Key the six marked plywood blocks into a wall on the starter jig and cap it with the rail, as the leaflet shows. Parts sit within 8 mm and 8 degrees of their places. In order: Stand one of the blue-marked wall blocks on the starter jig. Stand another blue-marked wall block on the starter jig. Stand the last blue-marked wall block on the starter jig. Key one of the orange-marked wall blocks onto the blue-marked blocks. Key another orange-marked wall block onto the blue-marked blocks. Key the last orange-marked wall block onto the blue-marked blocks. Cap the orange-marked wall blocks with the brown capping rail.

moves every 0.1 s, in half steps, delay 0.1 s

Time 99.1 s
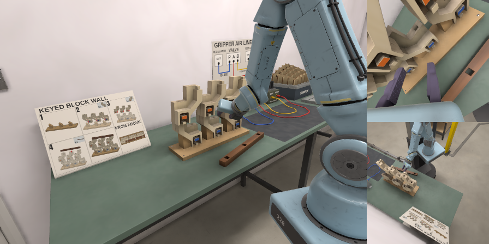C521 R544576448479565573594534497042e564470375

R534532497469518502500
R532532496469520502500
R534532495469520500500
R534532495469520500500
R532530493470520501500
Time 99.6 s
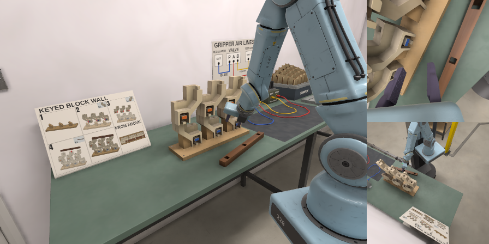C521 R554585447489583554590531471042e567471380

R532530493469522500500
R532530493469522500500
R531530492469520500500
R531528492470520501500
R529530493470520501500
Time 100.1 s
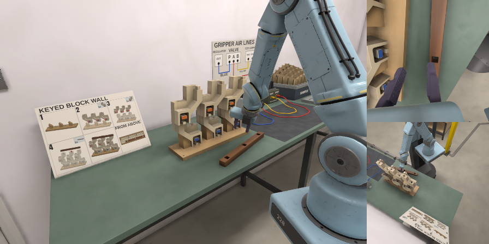C521 R563594445497595530582519446042e570474388

R531532495469520500500
R528532495470520498500e499526541
R521532497474518499500e495528540
R513534500482514500500
R509532505487510500500
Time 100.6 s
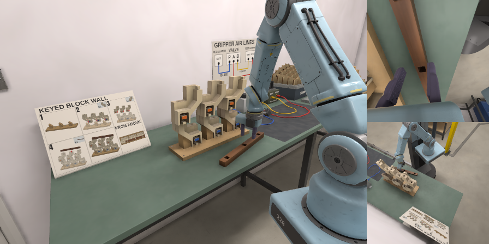C521 R569602444500600504571503429042e572481399

R503518503494504500500
hold
hold
hold
R500500503
R502502504
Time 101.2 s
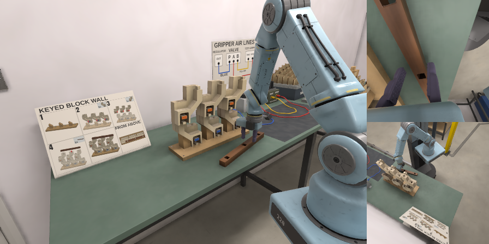C521 R570606444500600500568500427042e572484403

R503506508501498498500
R503508508503498500500
R500508506
R502510501
R500512500
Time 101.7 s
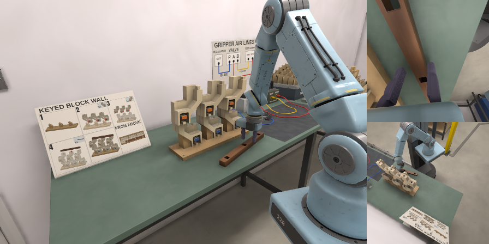C521 R571607446500600501569501428042e572485405

R500512500
R500510500
R500510500
R500512500
R500512500
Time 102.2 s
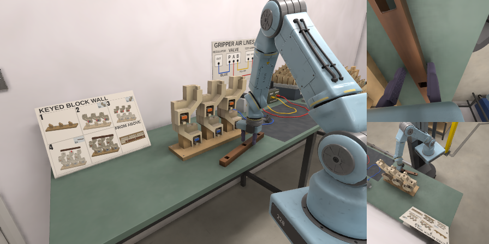C521 R571610446500600501569501428042e572487407

R499510502500500500495
R496508505
R495508506
R496508505
R497504503
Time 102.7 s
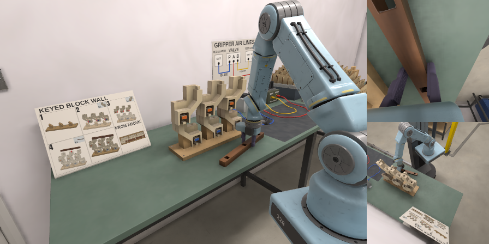C521 R570613447500600501569501428037e571489409

hold
hold
R500500500500500500463
hold
hold
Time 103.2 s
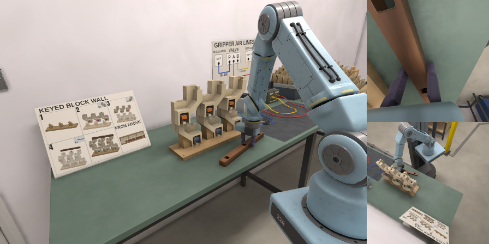C521 R570613447500600501569501428033e571490410

hold
hold
hold
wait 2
R503474497
R504446495499500502500
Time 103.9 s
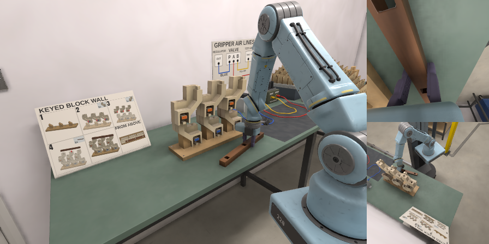C521 R570614447500600501569501428028e571490410

R503420497497502503500
R500408503497504503500
R498402509499506504500
R497400513498506506500
R495400515497508503500
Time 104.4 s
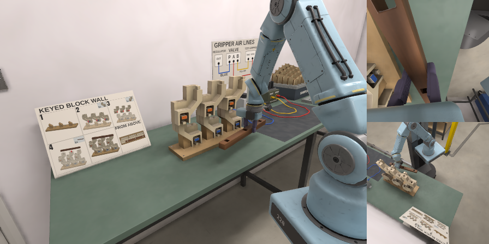C521 R570590448497600500567503426028e576476393

R493402515499508502500
R489402517500508500500
R489400519500508500500
R486404520501508498500
R482404521501508498500
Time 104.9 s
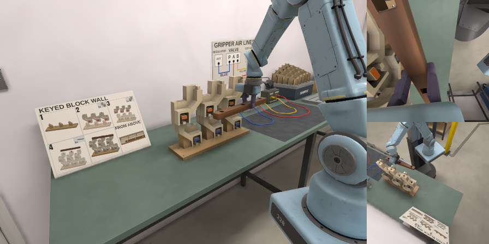C521 R568565451496600500562503421028e577470383

R476408525500508497500
R471410528501508496500
R464416535501506496500
R459426539500506497500
R459452542498506499500
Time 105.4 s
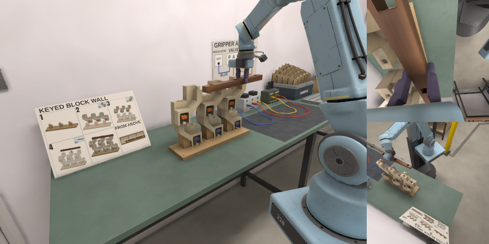C521 R561540458499600502556502417028e575469380

R463478540
R471502533500502500500
R479516527
R490514515
R496506505
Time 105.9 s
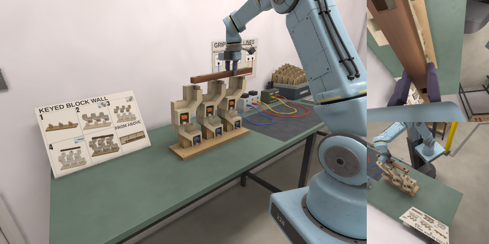C521 R552535468500600501553501415028e570474388

hold
hold
R500500500
R499504502
R496508505
R496510505498500499500
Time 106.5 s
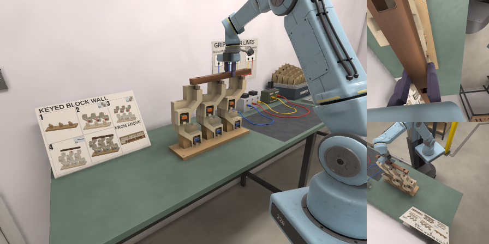C521 R552536469500600502553502415028e570475389

R497508503
R497510503
R499510502
R500510500
R500510500
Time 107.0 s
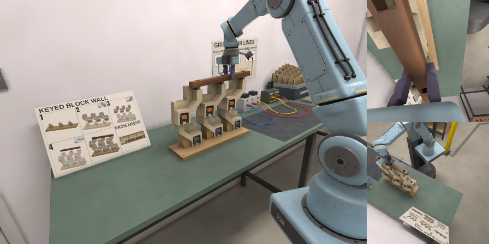C521 R551539470500600501553501415028e569476391

R500512500
R498510499
R498506499
hold
hold
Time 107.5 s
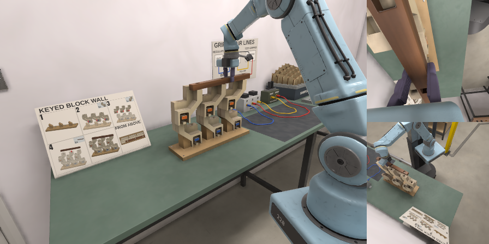C521 R551541470500600501553501415028e569476391

R493498499
R488496498
R484494497
R484494497
R487496500
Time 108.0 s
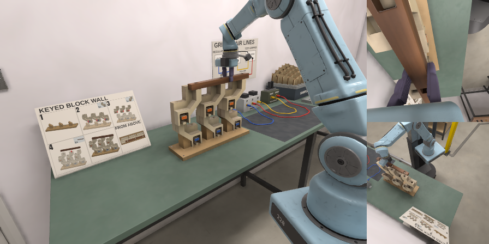C521 R549541469500600501553501415028e568476391

R492500503
R496502505
R499504504
R503506503
R503506503
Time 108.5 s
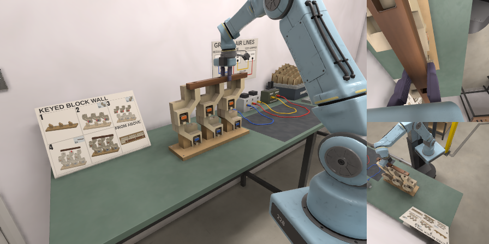C521 R548540470500600501553500415028e568477391

hold
hold
R500500500
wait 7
R500500500500500500513
hold
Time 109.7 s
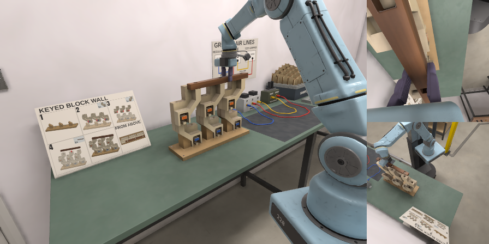C521 R549541470500600501553501415028e568477391

hold
hold
hold
R498500499
R500500497
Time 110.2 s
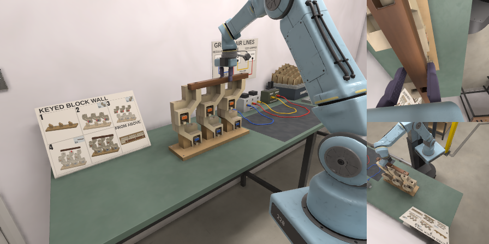C521 R549541470500600501553500415041e568477391

R501484496
R504458495500500500531
R509432489
R515418479
R524414463
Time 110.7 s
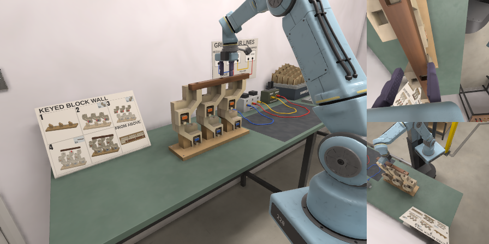C521 R550532468500600501553501415052e569475389

R533422449
R534442448
R529462454
R519480469
hold
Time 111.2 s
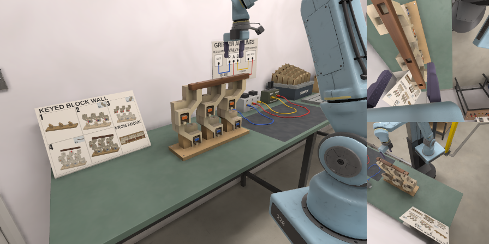C521 R557514456500600501553501415072e575468376

R501500498
hold
hold
R500500500
hold
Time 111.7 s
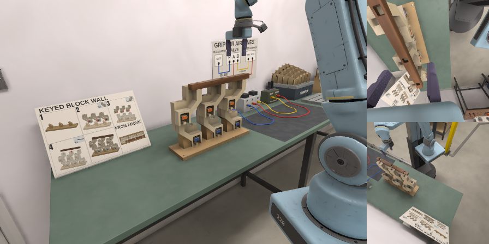C521 R559513454500600501553501415072e576467374

hold
hold
hold
hold
hold
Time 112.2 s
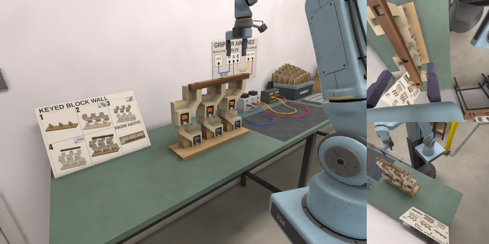C521 R559513454500600501553500415072e576467374

done
